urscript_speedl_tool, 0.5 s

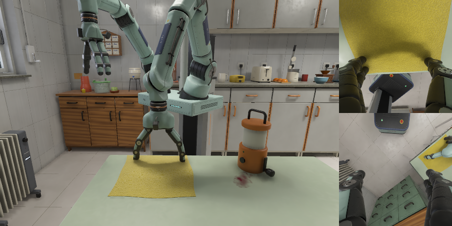R -311 12 774, 0 100 0, 69 0 -72, 152, tips 0 -92 177, 15 90 178, -15 90 178. L -38 323 626, 0 100 0, -100 0 1, 151, tips 0 87 176, 15 -86 178, -15 -86 178. Camera 345, 0 25 97, 100 0 0

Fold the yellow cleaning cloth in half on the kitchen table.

speedl(in_tool([0.000, 0.000, 0.000, 0.00, 0.00, 0.00]), a=5) # right
rq_move(0) # right
set_thumb([0.000, 0.000, 0.000]) # right
set_index([0.000, 0.000, 0.000]) # right
set_middle([0.000, 0.000, 0.000]) # right
speedl(in_tool([0.001, 0.000, -0.042, 0.00, 0.00, 0.00]), a=5) # left
rq_move(5) # left
set_thumb([0.000, 0.000, 0.000]) # left
set_index([0.000, 0.000, 0.000]) # left
set_middle([0.000, 0.000, 0.000]) # left
